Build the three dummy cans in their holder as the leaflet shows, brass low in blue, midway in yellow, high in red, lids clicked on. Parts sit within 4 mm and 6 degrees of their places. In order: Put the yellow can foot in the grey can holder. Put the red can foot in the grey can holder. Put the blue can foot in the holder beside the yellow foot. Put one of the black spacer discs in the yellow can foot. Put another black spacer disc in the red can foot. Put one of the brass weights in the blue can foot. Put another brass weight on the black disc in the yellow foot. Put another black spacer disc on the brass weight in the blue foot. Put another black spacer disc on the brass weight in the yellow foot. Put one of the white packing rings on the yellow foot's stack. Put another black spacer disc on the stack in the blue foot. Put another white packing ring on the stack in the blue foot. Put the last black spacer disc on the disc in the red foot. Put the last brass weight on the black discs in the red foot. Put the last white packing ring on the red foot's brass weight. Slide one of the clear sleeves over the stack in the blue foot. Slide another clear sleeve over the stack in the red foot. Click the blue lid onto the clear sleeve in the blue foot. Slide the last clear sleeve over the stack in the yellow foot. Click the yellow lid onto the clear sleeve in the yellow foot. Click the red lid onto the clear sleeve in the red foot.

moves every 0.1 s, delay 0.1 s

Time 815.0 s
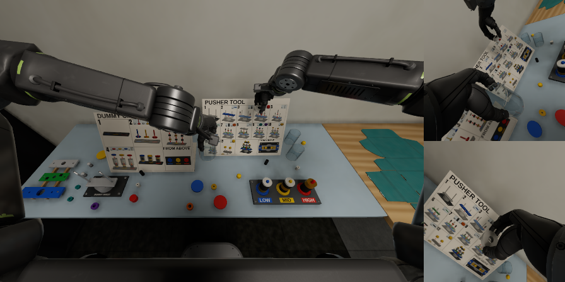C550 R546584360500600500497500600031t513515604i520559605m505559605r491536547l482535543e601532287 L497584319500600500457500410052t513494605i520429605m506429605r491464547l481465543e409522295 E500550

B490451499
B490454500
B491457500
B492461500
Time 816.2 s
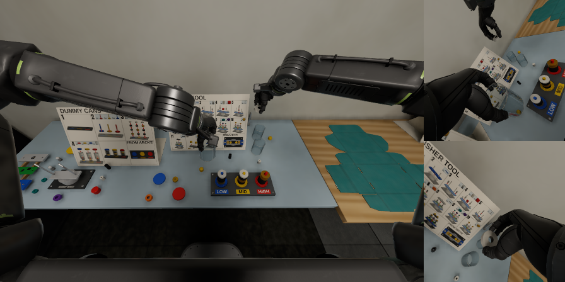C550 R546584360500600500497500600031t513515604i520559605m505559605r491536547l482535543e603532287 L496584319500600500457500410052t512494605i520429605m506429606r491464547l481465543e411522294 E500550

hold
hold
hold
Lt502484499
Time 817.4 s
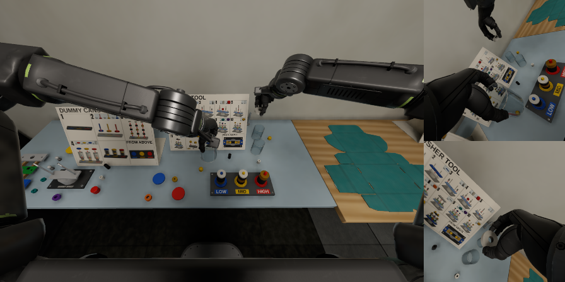C550 R547586358500600501497499600031t513515604i520559605m505559605r491536547l482535543e606533286 L498587319500600500455500411052t513494605i520429605m506429606r491464547l481465543e414522295 E500550

R512542459500501500500 L521549500500512500500e520530521
R512547455 L524554501500513499500e522534521
R512550453 L523555500500513499500
R512552452499501500500 L521551500501512499500
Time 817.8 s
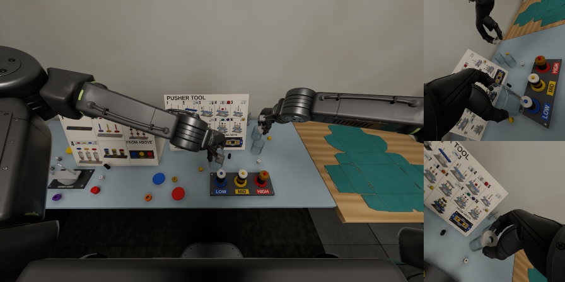C550 R551601345500600501498499600031t513515604i520559605m505559605r491536547l482535543e613540280 L505604319500600499444499417052t513494605i520429605m506429606r491464547l481464543e419532302 E500550

R512552453e517523480 L516539500501508500500
R512552454 L511527499
R511551456t500515497i498492498m501493498r500501500 L505514499
R509548460
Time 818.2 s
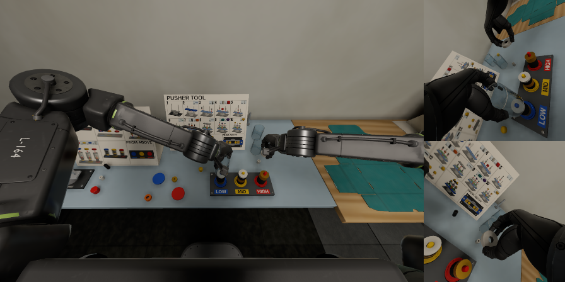C550 R556619329500600501499499600031t513515604i520559605m505559605r491536547l482535543e619548273 L511617320499600500437499423052t513494605i520429605m506429606r491464547l481464543e426542306 E500550

R507539471499501500500e506524488 L500501499500500499500
R504528482 L499500499
R502516491
hold
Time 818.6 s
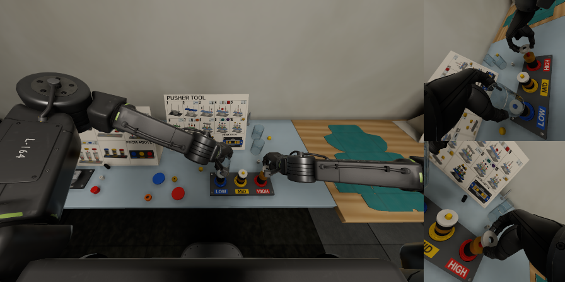C550 R558632320500600500499500600031t512515604i520559605m505559606r491536547l482535543e621556268 L511618320500600500436500423052t513494605i520429605m506429606r491464547l481465543e426544307 E500550

R499501498
hold
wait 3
R498499500 L498499499
hold
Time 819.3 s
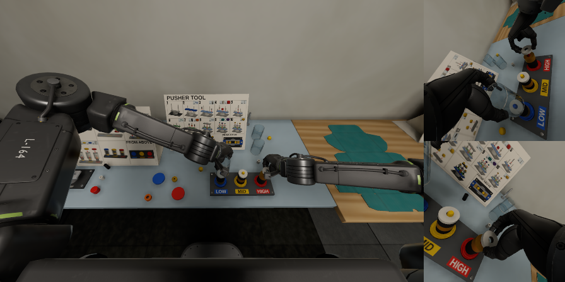C550 R558633320500600500500500600031t512515604i520559605m505559606r491536547l482535543e622557268 L511618320500600500436500423052t513494605i520429605m506429606r491464547l481464543e426544307 E500550

hold
hold
hold
R500502499t502516497i499492498
R500505500
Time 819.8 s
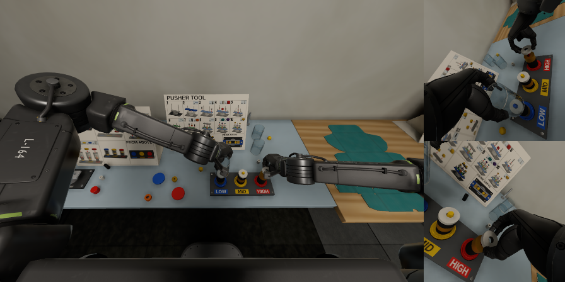C550 R558633320500600500500500600031t512515604i520559605m505559606r491536547l482535543e621557268 L511618320500600500436500423052t513494605i520429605m506429606r491464547l481464543e426544307 E500550

R500512500
R499516499
R499515499
R499511499
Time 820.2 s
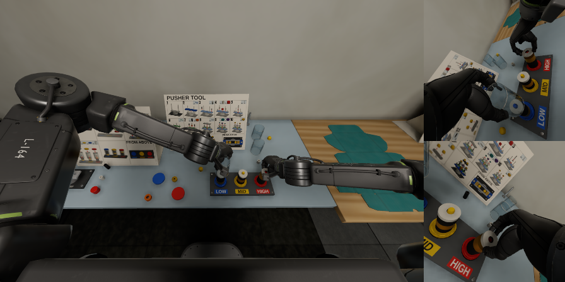C550 R558638320500600500500500600031t513515604i520559605m506559606r491536547l482535543e621559269 L511618320500600500436500423052t513494605i520429605m506429606r491464547l481464543e426544307 E500550

hold
R499502499
hold
hold
